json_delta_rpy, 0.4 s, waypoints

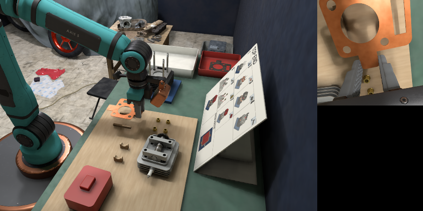R 545 -164 847, 0 0 -100, 35 94 0, 27. Camera 543 -861 1442, 8 77 -63, 100 -10 0

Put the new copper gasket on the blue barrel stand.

{"arm": {"position": {"x": 35.0, "y": 47.0, "z": 105.7}, "rotation": {"roll": -0.1, "pitch": -0.1, "yaw": -1.4}, "grip": 0.00}}
